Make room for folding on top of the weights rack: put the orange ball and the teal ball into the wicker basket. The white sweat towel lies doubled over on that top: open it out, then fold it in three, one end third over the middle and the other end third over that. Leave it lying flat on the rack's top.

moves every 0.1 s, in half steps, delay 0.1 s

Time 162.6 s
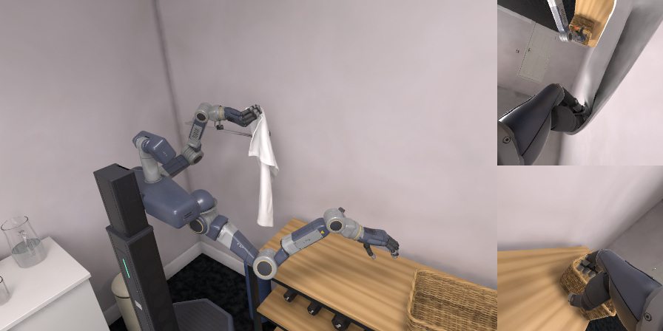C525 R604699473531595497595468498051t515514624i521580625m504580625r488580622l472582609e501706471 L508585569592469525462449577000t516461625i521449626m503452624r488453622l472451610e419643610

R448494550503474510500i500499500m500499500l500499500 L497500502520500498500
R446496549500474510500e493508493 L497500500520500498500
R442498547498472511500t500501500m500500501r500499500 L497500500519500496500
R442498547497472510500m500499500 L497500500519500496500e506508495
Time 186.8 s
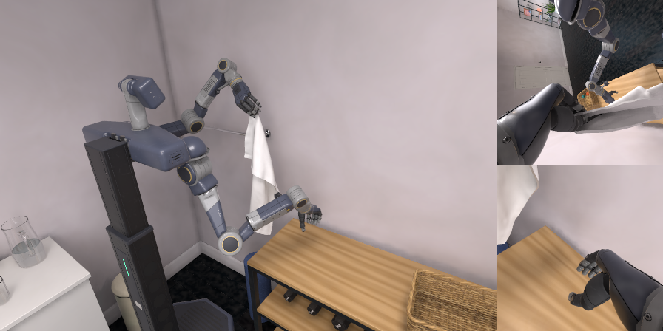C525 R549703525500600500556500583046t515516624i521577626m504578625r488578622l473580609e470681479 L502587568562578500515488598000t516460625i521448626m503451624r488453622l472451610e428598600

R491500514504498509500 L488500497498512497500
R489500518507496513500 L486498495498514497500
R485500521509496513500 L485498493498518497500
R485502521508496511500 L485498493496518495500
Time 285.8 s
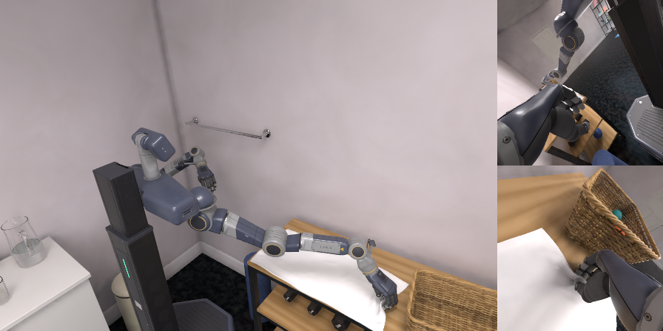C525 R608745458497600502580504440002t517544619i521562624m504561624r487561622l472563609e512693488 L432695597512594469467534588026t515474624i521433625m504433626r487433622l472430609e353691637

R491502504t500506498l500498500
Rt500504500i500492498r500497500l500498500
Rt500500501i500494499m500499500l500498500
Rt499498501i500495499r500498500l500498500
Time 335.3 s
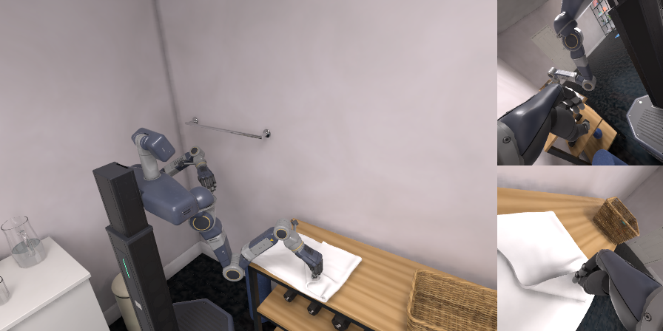C525 R549735489501600499594499467000t514555620i521548625m504551626r487551622l473553610e467736504 L432695597512594469467534588026t515474624i521433625m504433626r487433622l472430609e353691638

Rt503509496i498492496
Rt503510495i498491496
Rt504513493i499489495m501492496
Rt504511494i499489495m501492496
Rt503510495i498491496m501493496
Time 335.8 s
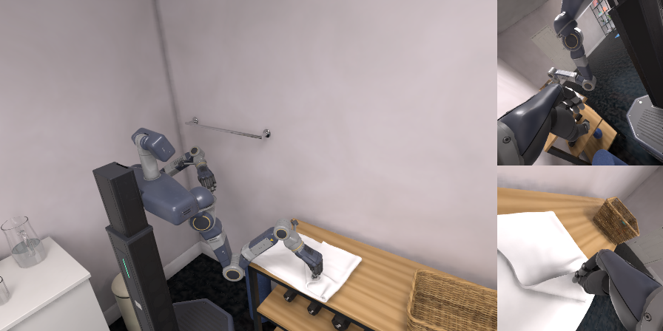C525 R549735489501600499594499467000t515556620i523546624m504550626r487551622l473553610e467736504 L432695597512594469467534588026t515474624i521433625m504433626r487433622l472430609e353691638

Rt502509495i496494497
Ri497492496
Rt503510495
Rt504512493i498489495m501492496
Rt505513493i499488495
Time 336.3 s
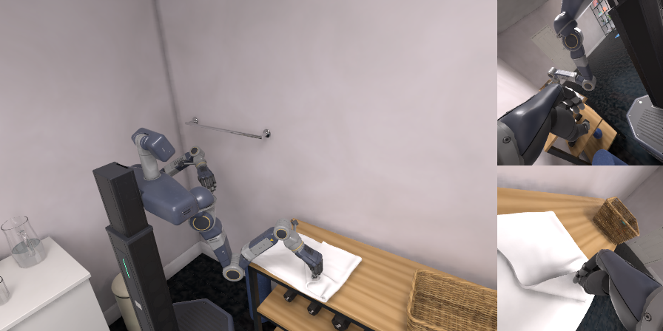C525 R549735489501600499594499467000t512557619i519547624m503552626r487551622l473553610e467736504 L432695597512594469467534588026t515474624i521433625m504433626r487433622l472430609e353691638

Rt505513493
Rt505512494i500489495
Rt503508496i497492496m501494497
Rt502507497i496494497
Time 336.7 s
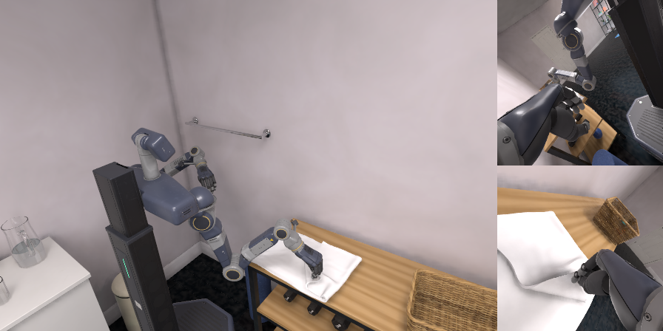C525 R549735489501600499594499467000t515556619i524545624m504550625r487551622l473553610e467736504 L432695597512594469467534588026t515474624i521433625m504433626r487433622l472430609e353691638

Rt502508496
Ri498491496
Ri499492496
hold
Ri499491496
Rt503510494i498491496m501493496
hold
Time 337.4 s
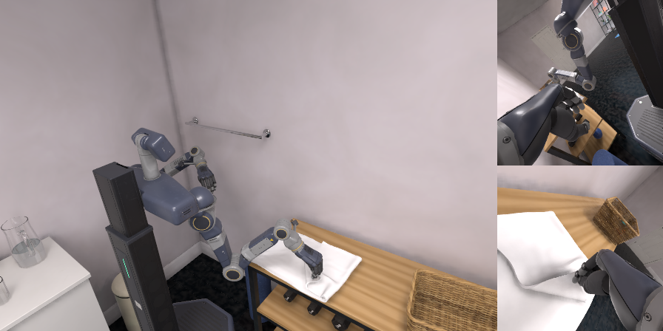C525 R549735489501600499594499467000t514557619i522546624m504550625r487551622l473553610e467736504 L432695597512594469467534588026t515474624i521433625m504433626r487433622l472430609e353691638

Rt503509495i497492496
Rt503511494i497491496
Rt504512494
Rt504512494
Rt503509496i497492496m501494497
Rt503507497i497493497m501495498
Rt503506497m501495497
Rt503505497i498493497m501495497
Rt503503498i498493497
Rt503507496i498492496
Rt504511495i498490495m501494497
Rt504512494i498489495m501493497
Rt505513493i499489495m501493496
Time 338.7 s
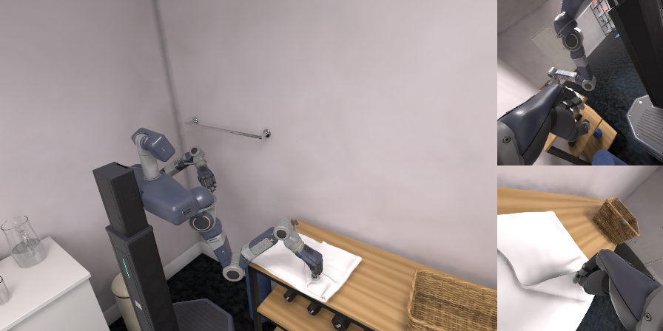C525 R549735489501600499594499467000t512557619i519547624m502551626r487551622l473553610e467736504 L432695597512594469467534588026t515474624i521433625m504433626r487433622l472430609e353691638

Rt505508496i500491496m502494496
Rt505507497i501492497m502494497
Rt506510495i501490495m502493496
Rt505511494
Rt504508496i498492496m502494497
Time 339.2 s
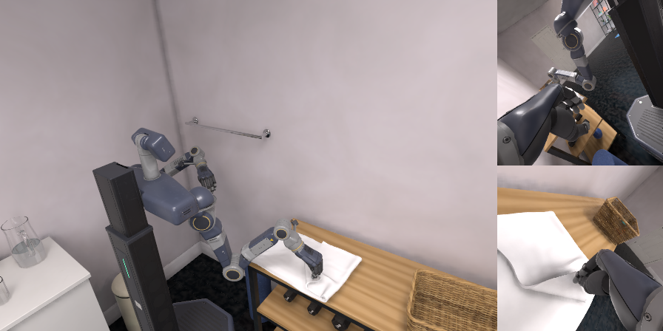C525 R549735489501600499594499467000t514557619i522546624m503550625r487551622l473553610e467736504 L432695597512594469467534588026t515474624i521433625m504433626r487433622l472430609e353691638

Rt504511494i497492497m502494497
Rt504512493i497491496m501493497
Rt504510495m501493497
Rt504506497i499491496m501494497
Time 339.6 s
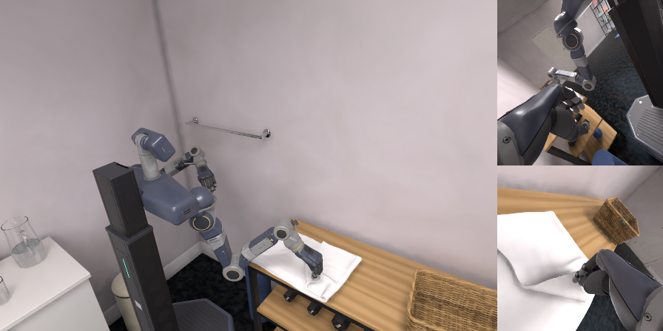C525 R549735489501600499594499467000t512557619i519547624m502550626r487551622l473553610e467736504 L432695597512594469467534588026t515474624i521433625m504433626r487433622l472430609e353691638

Rt505507497
hold
Rt504508496
Rt504507497
hold
Rt504506497
Rt503505497i499493497m501495497
hold
Rt504508496i498492496
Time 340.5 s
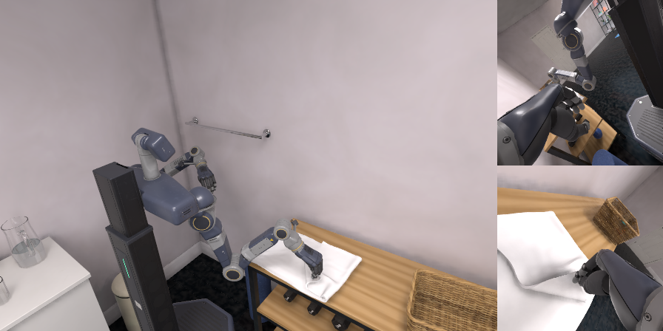C525 R549735489501600499594499467000t513557619i521547624m503550625r487551622l473553610e467736504 L432695597512594469467534588026t515474624i521433625m504433626r487433622l472430609e353691638

Rt504510496i498491496m502494497
Rt504510495i498491496
Rt504509496i499491496
Rt503505497i499492496m501495497
Rt504506497m501494497
Rt503508496i499491496
Rt504512493i499489495m501493496
Rt504511494i498490496
Rt504509495i498491496
Rt504509496m501494497
Rt504508496i500491496
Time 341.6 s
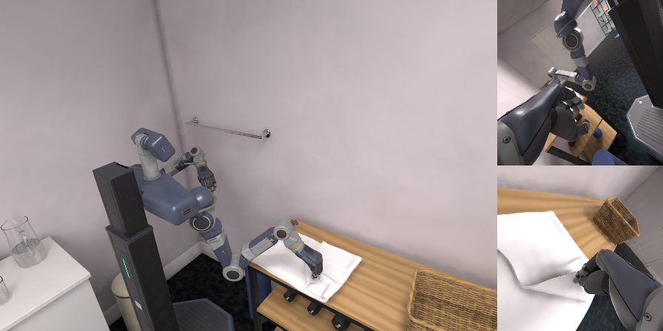C525 R549735489501600499594499467000t513557619i520547624m503550625r487551622l473553610e467736504 L432695597512594469467534588026t515474624i521433625m504433626r487433622l472430609e353691638

Ri500491496
Rt504507497i499492497
Rt504506497i498493497
Rt503504498i498493497m501496497
Rt503502499i499494497m501496498
Rt504505498i499492497
R499498498t504507497i499492496m501495497
R502496499501498502500t503496501i500501499m501503499r500507501l498507501
